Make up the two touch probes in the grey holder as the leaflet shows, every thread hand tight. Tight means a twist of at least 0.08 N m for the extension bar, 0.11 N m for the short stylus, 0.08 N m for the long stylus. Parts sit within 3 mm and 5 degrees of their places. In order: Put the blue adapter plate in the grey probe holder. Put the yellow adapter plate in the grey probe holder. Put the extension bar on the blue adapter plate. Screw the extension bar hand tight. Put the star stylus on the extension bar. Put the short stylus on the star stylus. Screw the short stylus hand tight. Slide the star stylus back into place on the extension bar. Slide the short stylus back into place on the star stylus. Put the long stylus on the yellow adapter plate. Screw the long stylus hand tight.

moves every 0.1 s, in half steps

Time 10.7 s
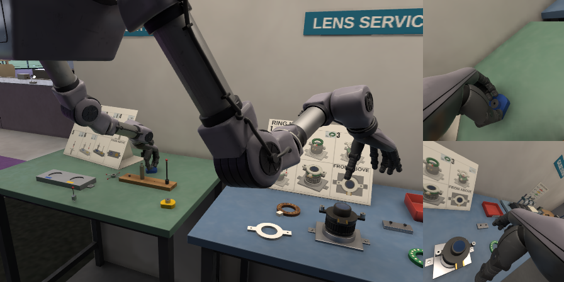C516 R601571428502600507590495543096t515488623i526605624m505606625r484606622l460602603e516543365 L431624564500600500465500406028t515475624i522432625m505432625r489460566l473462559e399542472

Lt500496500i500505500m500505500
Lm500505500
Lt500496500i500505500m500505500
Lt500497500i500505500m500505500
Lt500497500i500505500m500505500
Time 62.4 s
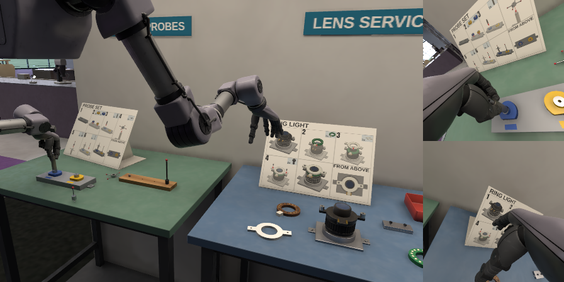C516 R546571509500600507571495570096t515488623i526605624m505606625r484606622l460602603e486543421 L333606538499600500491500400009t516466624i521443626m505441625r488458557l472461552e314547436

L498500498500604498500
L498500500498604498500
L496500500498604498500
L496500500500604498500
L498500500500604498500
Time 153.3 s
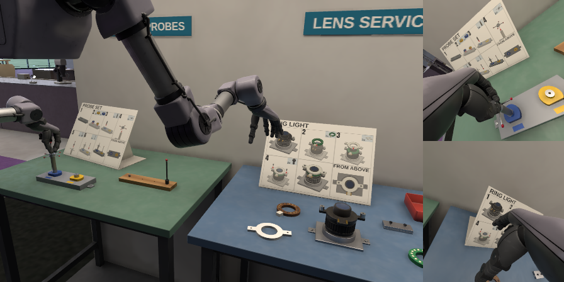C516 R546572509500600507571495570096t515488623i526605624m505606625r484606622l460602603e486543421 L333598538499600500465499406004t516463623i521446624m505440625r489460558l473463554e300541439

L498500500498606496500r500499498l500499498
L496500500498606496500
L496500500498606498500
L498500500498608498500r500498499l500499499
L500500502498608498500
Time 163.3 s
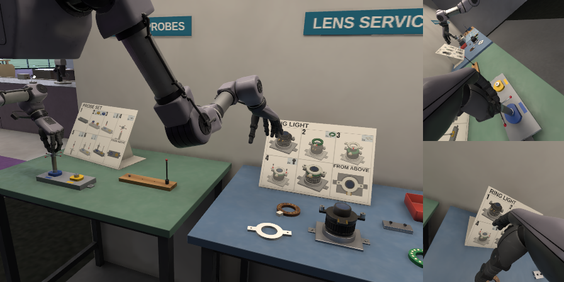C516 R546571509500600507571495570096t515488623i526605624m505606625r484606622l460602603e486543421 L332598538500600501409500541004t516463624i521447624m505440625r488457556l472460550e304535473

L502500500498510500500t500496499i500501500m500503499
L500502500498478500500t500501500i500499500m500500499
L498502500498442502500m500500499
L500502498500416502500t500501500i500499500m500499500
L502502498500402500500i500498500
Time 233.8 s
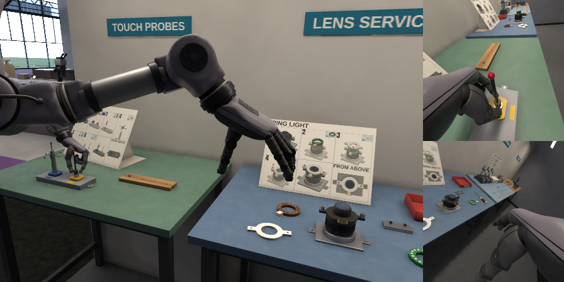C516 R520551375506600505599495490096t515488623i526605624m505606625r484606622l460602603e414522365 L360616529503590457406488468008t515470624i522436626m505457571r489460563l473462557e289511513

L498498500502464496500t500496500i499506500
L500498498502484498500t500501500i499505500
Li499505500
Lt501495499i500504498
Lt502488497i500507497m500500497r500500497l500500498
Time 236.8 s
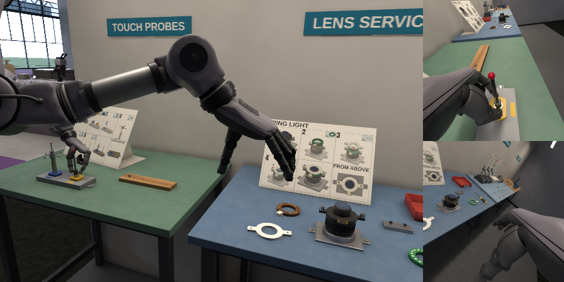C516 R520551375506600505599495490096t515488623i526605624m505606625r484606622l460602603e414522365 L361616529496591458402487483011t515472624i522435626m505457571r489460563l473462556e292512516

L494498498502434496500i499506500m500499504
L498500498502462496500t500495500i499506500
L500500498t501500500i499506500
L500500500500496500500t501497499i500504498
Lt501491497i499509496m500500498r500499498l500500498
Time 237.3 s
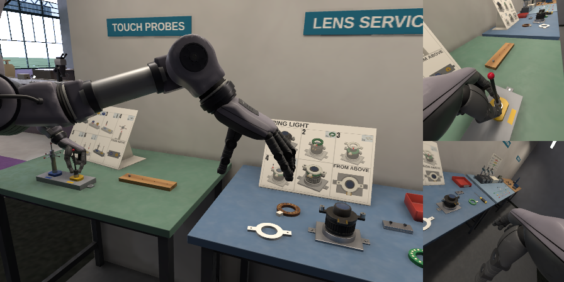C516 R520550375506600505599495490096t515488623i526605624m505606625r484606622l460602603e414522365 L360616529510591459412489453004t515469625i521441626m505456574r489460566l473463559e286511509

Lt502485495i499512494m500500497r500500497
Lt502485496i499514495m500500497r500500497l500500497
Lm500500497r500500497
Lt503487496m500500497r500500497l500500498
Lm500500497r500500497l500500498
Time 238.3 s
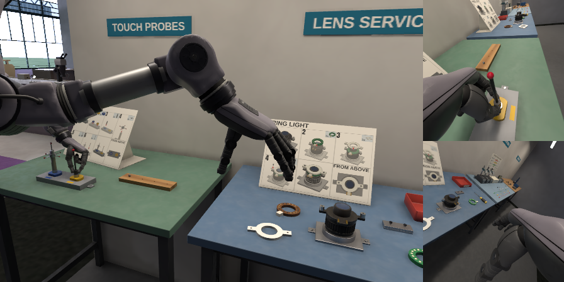C516 R520551375506600505599495490096t515488623i526605624m505606625r484606622l460602603e414522365 L361616529501591458404489474002t514466624i521442626m505456566r488459558l473462553e291512516

L510500496498594500500
L508500494498596502500m500499498r500498499l500499499
L508500492498596502500
L506500492500596502500
L506500492500596502500
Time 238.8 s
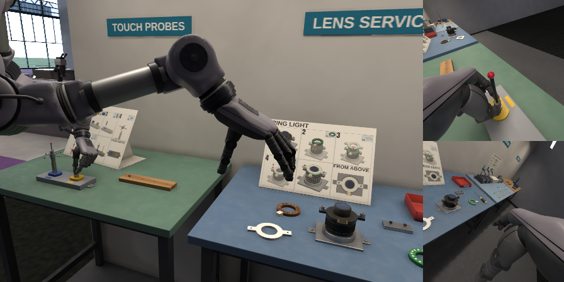C516 R520550375506600505599495490096t515488623i526605624m505606625r484606622l460602603e414522365 L362616528468591474421489561002t514466624i521442626m505455563r488457556l472461551e310521519

L504500490500596502500
L502500490500590502500
L500500492500574504500
L500500494500554504500i499513495l500499499
L500500496500522502500t502494498i500506498
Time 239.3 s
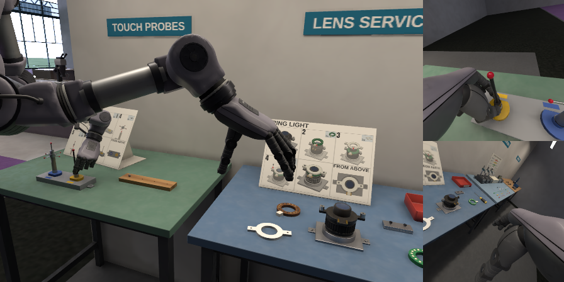C516 R520550375506600505599495490096t515488623i526605624m505606625r484606622l460602603e414522365 L362616528458591500477489597002t514466624i521442626m505455563r488457556l472461551e328528510

L498500500500488502500t500501500i500499500l500501500
L498500506500450502500l500501501
L498500510502418500500i500499500
L494500512502396500500t501500500i500499500
L492500510500384500500t500501500i500499500
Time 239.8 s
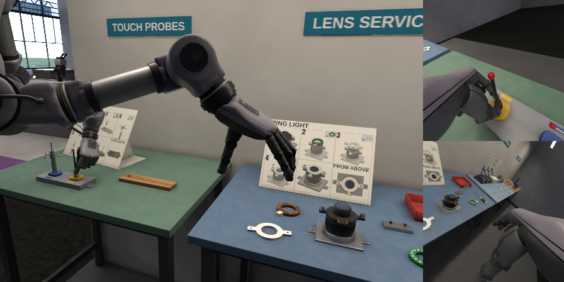C516 R520550375506600505599495490096t515488623i526605624m505606625r484606622l460602603e414522365 L362616528461591482436488576005t514468624i522440626m505455563r488457556l472461551e317523517

L492500510500380498500t500505500i500495500m500500501r500501501l500500501
L490500508500380498500t501505500i501495500m500501505r500502505l500501504
L488500504500384498500t501503500m500500506r500503506l500501505
L486500502500388498500t501499500i500501500m500501510r500502508l500501507
L490500500502406496500t501494500i500506500r500501506
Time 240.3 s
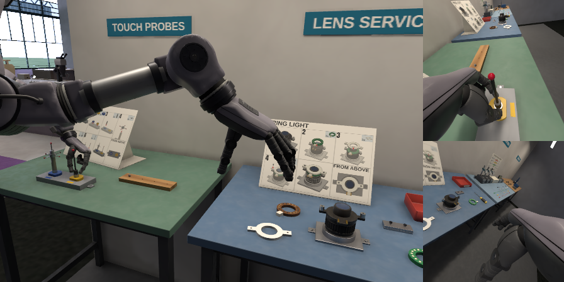C516 R520551375506600505599495490096t515488623i526605624m505606625r484606622l460602603e414522365 L361616529496590457402487483012t515472624i522435626m505456570r489460562l473462557e292512516

L494500498502434496500
L498498498502462498500t500495500i499506499
Lt500501500i499506500
L500500500500496498500t501498499i500505498l500500499
Lt501491497i499509496m500500498r500499498l500500498
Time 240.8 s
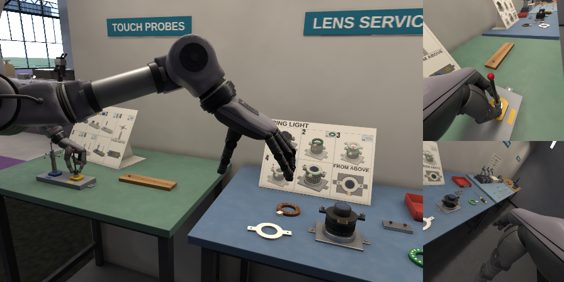C516 R520550375506600505599495490096t515488623i526605624m505606625r484606622l460602603e414522365 L360616529510591459412489453005t515469624i521442626m505457574r489460566l473462560e286511509

Lt502485495i499512494m500500497r500500497l500500497
Li499512495m500500497r500500497
Lm500500497r500500497l500500498
Li499513495m500500497r500500497l500500498
Lm500500497r500500497l500500498
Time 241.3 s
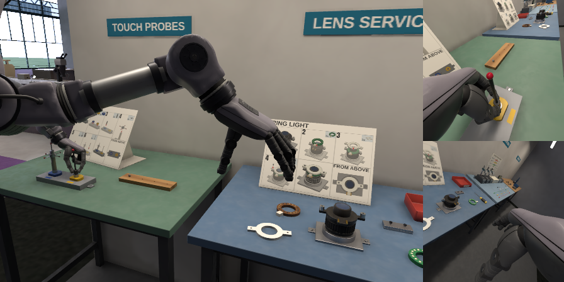C516 R520550375506600505599495490096t515488623i526605624m505606625r484606622l460602603e414522365 L360616529511591459412489453002t514467623i521442625m505456570r489460562l473462556e286511509

L502500500500510502500m500500497r500500497l500500498
L504500500500526502500
L506500500500550500500m500500497r500499497l500499498
L508500500500572500500
L510498498500588500500m500500497l500499498
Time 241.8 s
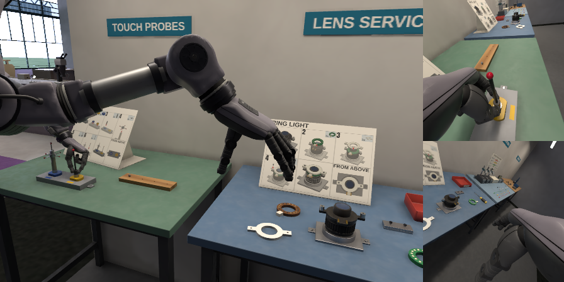C516 R520551375506600505599495490096t515488623i526605624m505606625r484606622l460602603e414522365 L361616529496591458402489485002t514467623i521442625m505456565r488459557l473461553e292512516

L510498496498594500500m500499498r500498499l500499498
L508500496498594500500
L508500494500594502500
L506500492500596502500
L506500490500596502500
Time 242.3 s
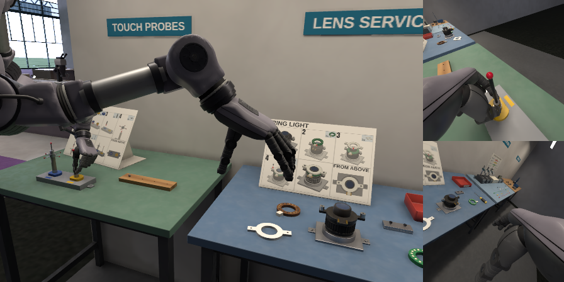C516 R520550375506600505599495490096t515488623i526605624m505606625r484606622l460602603e414522365 L362616528467591476424489564003t514467623i521442625m505455563r488457556l472460551e311521519

L504500490500594502500
L502500490500590504500
L502498492500572504500
L502498494500548502500t503489497i499511496l500499500
L500500500500514502500t501495499i499505499
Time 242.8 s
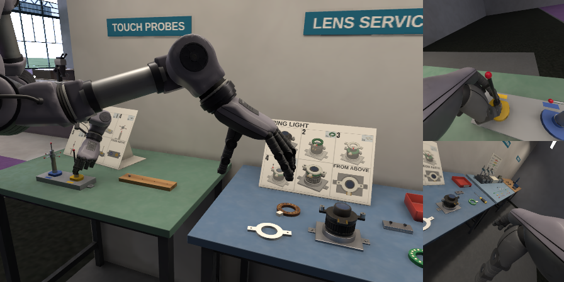C516 R520550375506600505599495490096t515488623i526605624m505606625r484606622l460602603e414522365 L362616527459591502481490598003t514467623i521442625m505455563r488457556l472460551e328528510

L500500502502480502500t499500500i500500499l500501500
L498500506502444502500t499500500i500499500l500501500
L496500510500414500500t500501500
L496500512500394500500i500499500
L492500510500384500500t501502500i500498500
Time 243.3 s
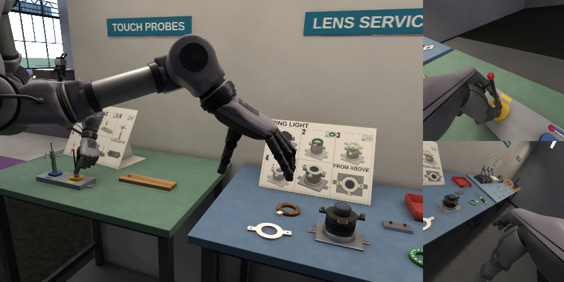C516 R520550375506600505599495490096t515488623i526605624m505606625r484606622l460602603e414522365 L362616528461591484441488580006t513469624i522440626m505455563r488457556l472461551e316523518

L490500508500380498500t500503500i500497500
L488500508500378498500i500498500
L488500506500382498500t500501500i500497500m500501504r500501503l500501503
L488500502502390498500t501499500i500501500m500501511r500503510l501502509
L490500498502412496500t501495500i499504500
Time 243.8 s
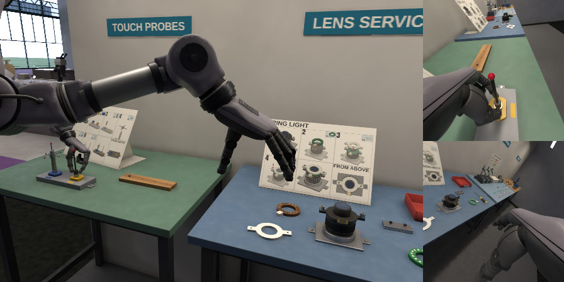C516 R520550375506600505599495490096t515488623i526605624m505606625r484606622l460602603e414522365 L361616529493590458401487489010t514471624i522437625m505456566r488458558l473461553e291512516

L494500496502442496500
L498500500502468498500i500505500r500500502
Lt501501500i500501500
L500500500t501495499i499506498m500500499r500500499l500500499
Lt501489497i499511496m500500497r500500497l500500497
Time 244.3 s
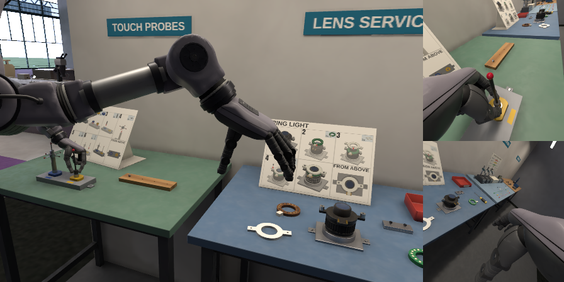C516 R520550375506600505599495490096t515488623i526605624m505606625r484606622l460602603e414522365 L360616529510591459412489454005t515469624i522441626m505456574r489460566l473463560e286511509

Lt501486496i499513495
Lm500500497r500500497l500500497
L502500500500510500500t503487496i499513495m500500497r500500497
L502500500500524500500m500500497l500500498
L506500502500550500500m500500497r500500497l500500498
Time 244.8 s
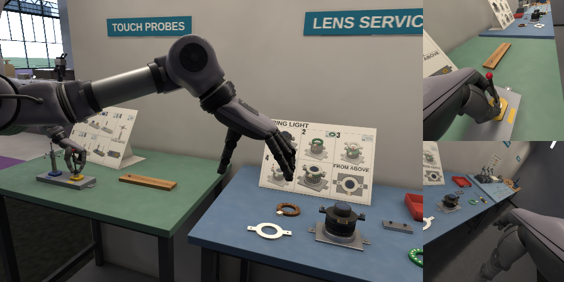C516 R520551375506600505599495490096t515488623i526605624m505606625r484606622l460602603e414522365 L360616529507591459409489460002t514466624i521442625m505456569r489460561l473463556e287511511

L508500500500574500500m500500497l500500498
L510500500498588500500m500500497r500499497l500499498
L510500498498594502500
L510500496498596502500m500499497r500499498l500499498
L508500494500594500500
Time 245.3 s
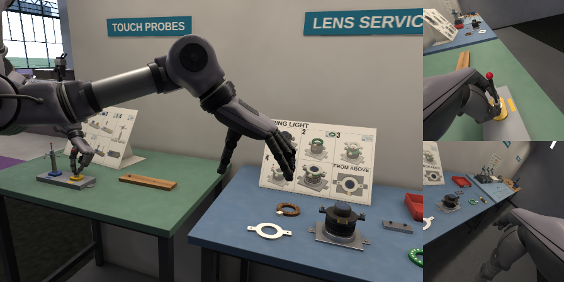C516 R520551375506600505599495490096t515488623i526605624m505606625r484606622l460602603e414522365 L361616529479591464404489526002t514467624i521442625m505456565r488459557l473462553e303517520

L508500492500596500500
L506500490500598502500r500498499l500499499
L504500490500594502500
L502500490500588502500
L502500492500570504500
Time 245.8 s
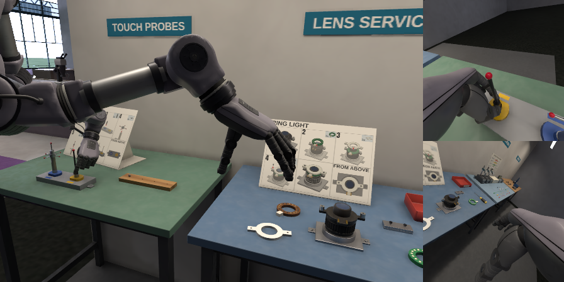C516 R520550375506600505599495490096t515488623i526605624m505606625r484606622l460602603e414522365 L362616528460591491456489589003t514467624i521442625m505455563r488457556l472461551e323527513

L502500494500548504500t502489497i499511496l500499500
L500500498500514502500t501495499i500505499
L500500502500480500500t500500499i500499500l500501500
L500500506500444500500t500500499l500501500
L498500510500414500500t500501500
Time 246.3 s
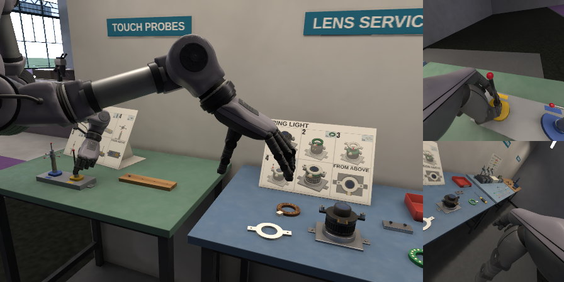C516 R520550375506600505599495490096t515488623i526605624m505606625r484606622l460602603e414522365 L362616527458591495464489593005t514468624i522441626m505455563r488457556l472461551e324527513

L494500512500394500500i500499500
L492500510500386500500t500502500i500498500
L490500508500382500500t500503500i500496500
L488500508500380498500
L486500506502382498500t501501500i500497500m500501505r500502504l500501503
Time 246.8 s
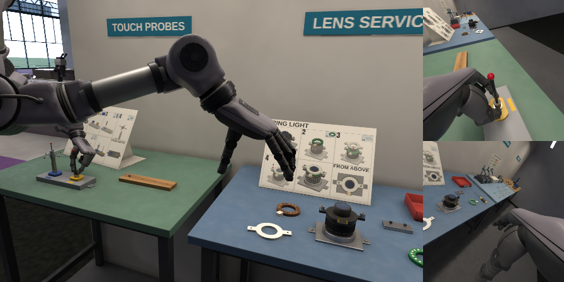C516 R520550375506600505599495490096t515488623i526605624m505606625r484606622l460602603e414522365 L361616529481590462403488520010t514471624i522437626m505455563r488457556l472461551e300515520

L488500502502388498500i500501500m500501511r501503511l501502509
L492500498500414498500t501496501i499505500
L494500498500440496500m500500506l500500505
L498500500502468498500t501496500i500505500r500500501
Li500500499
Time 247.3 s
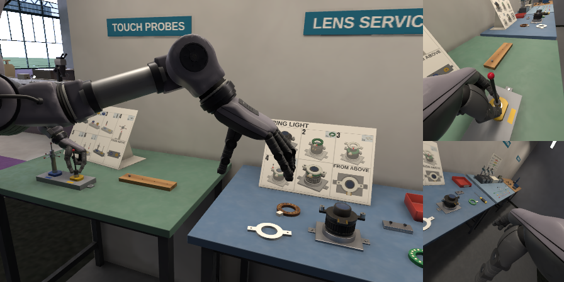C516 R520550375506600505599495490096t515488623i526605624m505606625r484606622l460602603e414522365 L360616529509590458411489456005t515469625i522440626m505457574r489460566l473463560e287511509

Lt501495498i500506498m500500499r500500499l500500499
Lt501490497i499511496m500500497r500500497l500500497
Lt501486496i499515495
L502500500500510500500m500500497r500500497l500500497
L502500500500526500500m500500497r500500497
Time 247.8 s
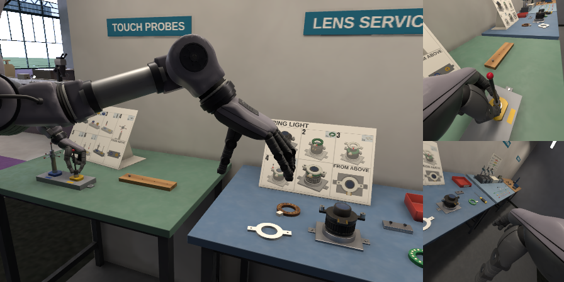C516 R520550375506600505599495490096t515488623i526605624m505606625r484606622l460602603e414522365 L360616529509591459411489456002t514467624i521442625m505457571r489460563l473462557e287511509

L506500500500550500500t503487496m500500497r500500497l500500498
L508500500500572500500m500500497r500500497l500500498
L510500498500588500500
L510500496498594500500m500500497r500499497l500499498
L506500496498574500500
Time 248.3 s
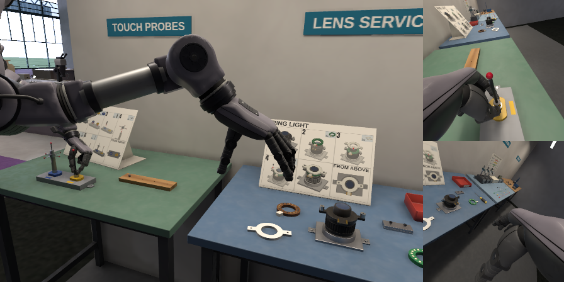C516 R520551375506600505599495490096t515488623i526605624m505606625r484606622l460602603e414522365 L361616529483591462402489517002t514467624i521442625m505457567r488459558l473462554e299515519

L504500498498552500500m500500497r500499498l500499498
L502500498500538502500
L502500498500532502500m500499498r500499499l500499499
L502500496500530502500
L502500496500532500500
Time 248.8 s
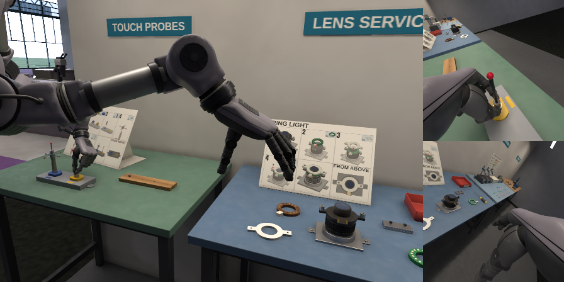C516 R520550375506600505599495490096t515488623i526605624m505606625r484606622l460602603e414522365 L362616528470591470415489552003t514467624i521442625m505456563r488458556l472461551e308519520

L504500494500552500500
L504500492500576502500
L506500490500590502500
L502500490498588502500
L502500492498572502500
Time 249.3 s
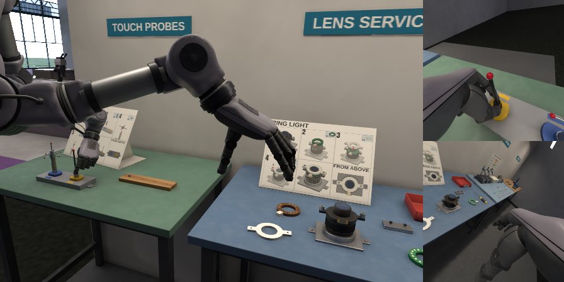C516 R520550375506600505599495490096t515488623i526605624m505606625r484606622l460602603e414522365 L362616528458591494463489592003t514467624i521442625m505456563r488458556l472460551e324527513

L502500494500548502500t503489497i499511496r500499500l500499499
L500500498502514500500t501495499i499505499
L500500502502482500500t499500500i500499500r500501500l500501500
L498500506500444500500t499500500r500501500l500501501
L498500510500412500500t500501500
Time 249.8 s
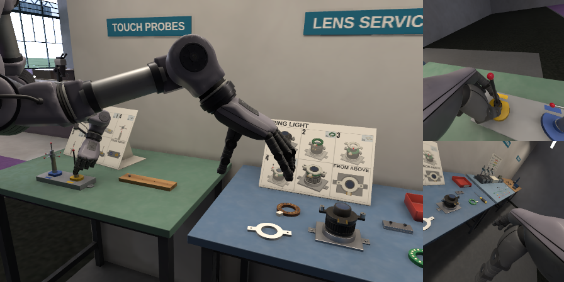C516 R520550375506600505599495490096t515488623i526605624m505606625r484606622l460602603e414522365 L362616527458591498472489595005t513468624i521441626m505456563r488458556l472460551e325527513

L494500512500392500500i500499500
L492500512500382500500t501502500i500498500
L490500508500380498500t501504500i501496500
L488500508500380498500t500502500
L488500504500386498500t500501500i500497500m500501504r500501504l500501503
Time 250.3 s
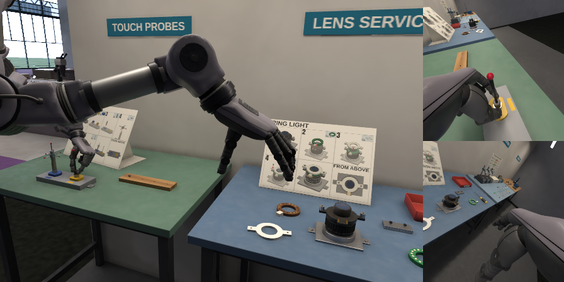C516 R520551375506600505599495490096t515488623i526605624m505606625r484606622l460602603e414522365 L361616529481590462403487519010t514472624i522437626m505456563r488458556l472461552e300515519

L488500502502390498500t501498500i500501500m500501511r500502510l501502508
L490500500502410496500t501494500i499505500
L494500498502440496500
L500498500502468498500t501495500i500505500
Lt501499499i500502499
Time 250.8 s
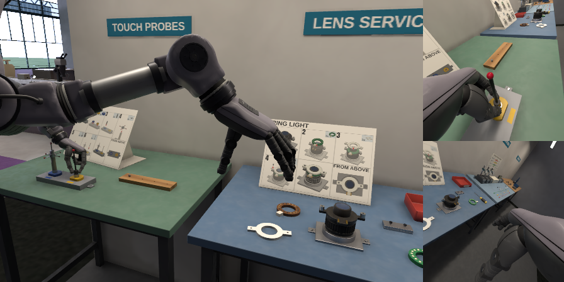C516 R520550375506600505599495490096t515488623i526605624m505606625r484606622l460602603e414522365 L360616529509591459412488454004t514467625i522440626m505457574r489460566l473463559e287511509

Lt501493498i499507497m500500499r500500499l500500499
L500500500500500498500t502488496i499512495m500500497r500500497l500500497
Lt502485496i499514495
Lm500500497r500500497l500500497
Lm500500497r500500497
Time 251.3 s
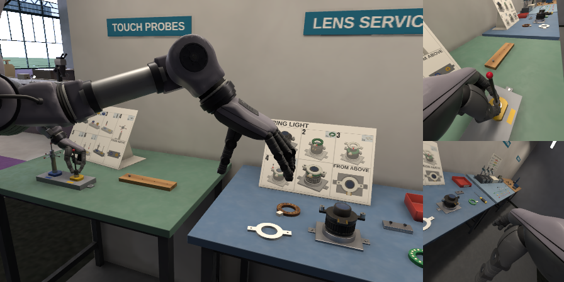C516 R520550375506600505599495490096t515488623i526605624m505606625r484606622l460602603e414522365 L360616529511591459412489453002t514466624i521441625m505456571r489460563l473463557e286511509

Lt504485495i499515494m500500497l500500498
Lt505475490i498524488m500500497r500500497l500500498
Lt506468484i498531482m500500497l500499498
L502500502500506500500m500500497r500499497l500499498
L502500502500514500500t507468484i497532482m500500497l500499498
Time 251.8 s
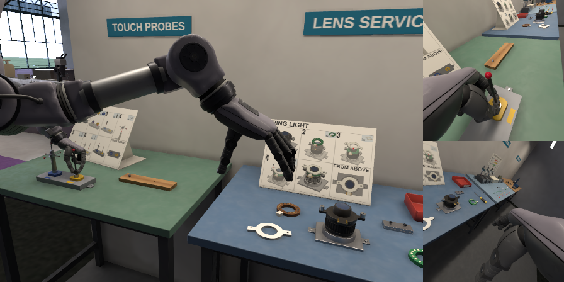C516 R520550375506600505599495490096t515488623i526605624m505606625r484606622l460602603e414522365 L360616529510591459412489455000t512464623i521442625m505456566r489460558l473462553e286511509

L504500502500528500500m500499498r500499498
L506500502500540500500t509469485m500499498r500499499l500499499
L506500504500546500500
L506500504500546500500r500498499l500499499
L506500502500548500500
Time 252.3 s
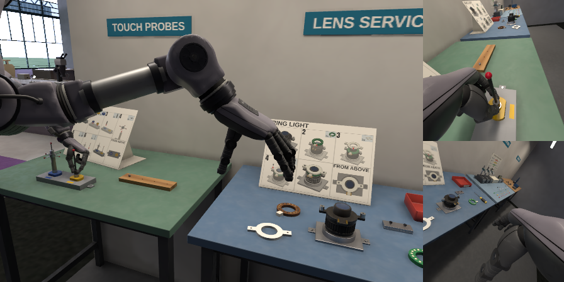C516 R520551375506600505599495490096t515488623i526605624m505606625r484606622l460602603e414522365 L361616529496591458402489486000t512464623i521442625m505455563r488458556l472461551e292512517

L506500500500548500500
L506500500500548500500
L506500500500548500500t510468485l500499500
L506500500500548500500
L506500500500546500500
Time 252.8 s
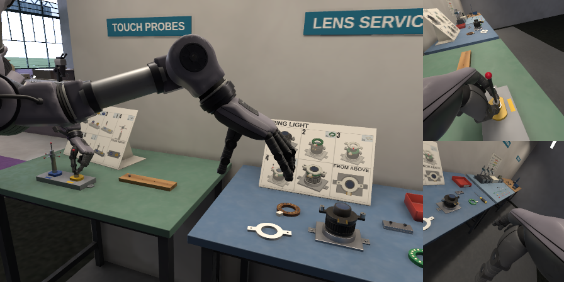C516 R520551375506600505599495490096t515488623i526605624m505606625r484606622l460602603e414522365 L361617529479591464405489528000t512464623i521442625m505455563r488457556l472460551e301516520

L506500498498540500500
L506500498498528500500
L504500500500516502500
hold
hold
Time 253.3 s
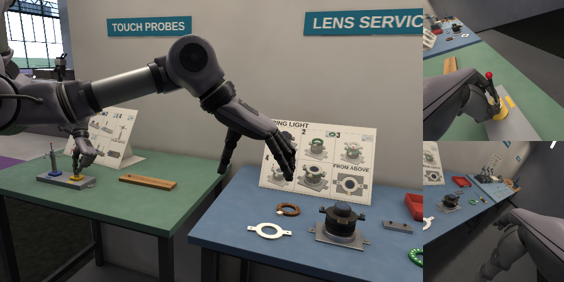C516 R520551375506600505599495490096t515488623i526605624m505606625r484606622l460602603e414522365 L361616529471591469413489548001t513465624i521442625m505455563r488457556l472459551e307519520

hold
L502500498500508498500
L502500498500516498500
L504500498500526500500
L504500496500534502500
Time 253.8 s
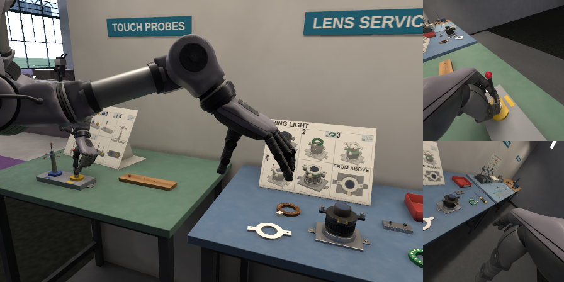C516 R520551375506600505599495490096t515488623i526605624m505606625r484606622l460602603e414522365 L362616528468591472419489557001t513465624i521442625m505455563r488457556l472459551e310520519

L504500496500540500500
L504500496500538500500
L502500496500532500500
L502500496498522502500
L502500498498512502500
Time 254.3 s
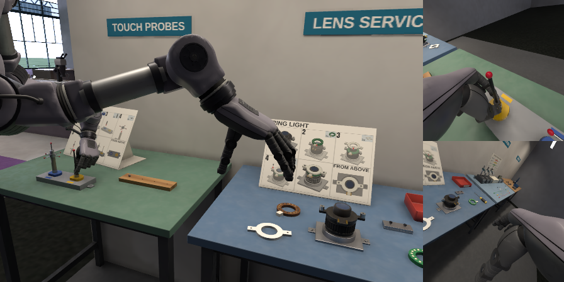C516 R520550375506600505599495490096t515488623i526605624m505606625r484606622l460602603e414522365 L362616528462591482438489578001t515466624i521443625m505455563r488457556l472459551e317524517

L500500498500506500500
hold
hold
hold
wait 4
L498500498500506500500
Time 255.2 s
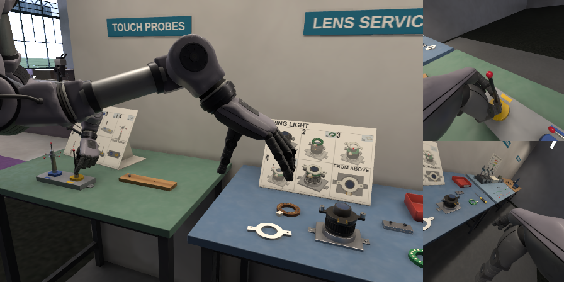C516 R520550375506600505599495490096t515488623i526605624m505606625r484606622l460602603e414522365 L362616528461591483440489579002t515466624i521443625m505455563r488457556l472459551e318524517

L500500496500514500500
L500498496500522500500
L500498496500526500500
L500500496500524502500
L500500498500518502500
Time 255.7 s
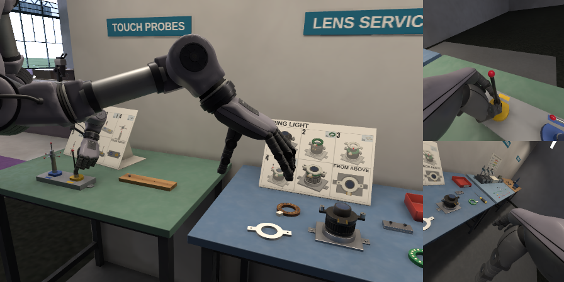C516 R520550375506600505599495490096t515488623i526605624m505606625r484606622l460602603e414522365 L362616528459591491456489589002t516466624i521443625m505455563r488457556l472459551e322526515

L500498498500512500500
Lt505465483
hold
L500500500
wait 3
Lt504465483
Lt502481493i499517493
Lt501500500i500501500
